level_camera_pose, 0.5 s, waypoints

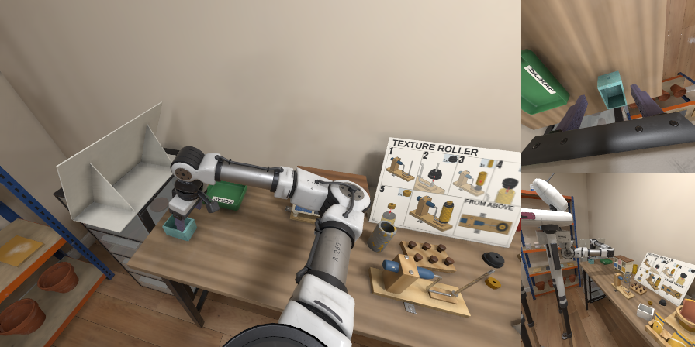R -218 510 393, -23 97 8, -35 -1 -94, 78. Base. Camera 613, 0 65 76, 100 0 0
R446627348477597508465499406078 B500500500

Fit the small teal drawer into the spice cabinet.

R439649350476597508470500405078
